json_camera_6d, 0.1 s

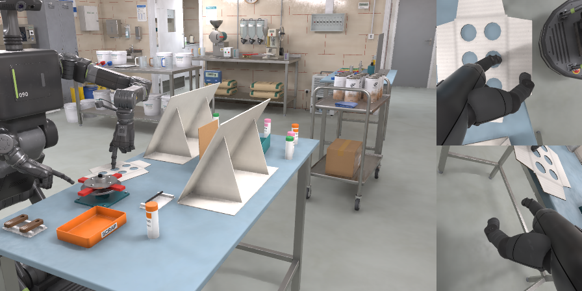R -616 168 1358, 1 96 30, 95 -10 30, 9, tips 61 67 99, 26 143 97, 5 40 64, -10 38 59, -21 37 55. L -371 18 1521, 0 53 85, 15 -84 52, 7, tips 61 -67 99, 30 -137 104, 5 -40 64, -9 -38 58, -21 -38 55. Base. Camera 1380, -1 -95 -30
{"right": {"position": [-0.616, 0.168, 1.358], "rotation": [-0.317, -0.278, 0.907, 0.948, -0.102, 0.300], "gripper": 0.009, "thumb": [0.061, 0.067, 0.099], "index": [0.026, 0.143, 0.097], "middle": [0.005, 0.040, 0.064], "ring": [-0.010, 0.038, 0.059], "little": [-0.021, 0.037, 0.055]}, "left": {"position": [-0.371, 0.018, 1.521], "rotation": [-0.989, -0.123, 0.082, 0.148, -0.839, 0.524], "gripper": 0.007, "thumb": [0.061, -0.067, 0.099], "index": [0.030, -0.137, 0.104], "middle": [0.005, -0.040, 0.064], "ring": [-0.009, -0.038, 0.058], "little": [-0.021, -0.038, 0.055]}, "base": [0.000, 0.000, 0.000]}

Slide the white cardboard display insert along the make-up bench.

{"right": {"position": [-0.616, 0.168, 1.358], "rotation": [-0.317, -0.279, 0.907, 0.948, -0.102, 0.300], "gripper": 0.010, "thumb": [0.061, 0.067, 0.099], "index": [0.027, 0.143, 0.097], "middle": [0.005, 0.040, 0.064], "ring": [-0.010, 0.037, 0.059], "little": [-0.021, 0.038, 0.055]}, "left": {"position": [-0.371, 0.018, 1.524], "rotation": [-0.989, -0.124, 0.083, 0.148, -0.853, 0.501], "gripper": 0.009, "thumb": [0.061, -0.067, 0.099], "index": [0.024, -0.143, 0.096], "middle": [0.005, -0.041, 0.064], "ring": [-0.010, -0.038, 0.058], "little": [-0.021, -0.038, 0.055]}, "base": [0.000, 0.000, 0.000]}
